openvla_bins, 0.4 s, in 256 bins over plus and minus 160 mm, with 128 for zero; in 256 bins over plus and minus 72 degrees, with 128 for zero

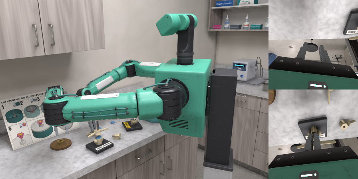R -233 228 1309, 24 97 6, 70 -22 68, 4. L -364 218 1154, 22 96 -15, 90 -14 41, 38. Base. Camera 679, -3 -96 -28

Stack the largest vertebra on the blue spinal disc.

128 133 130 128 128 128 0 128 128 128 128 128 128 87 128 128 128
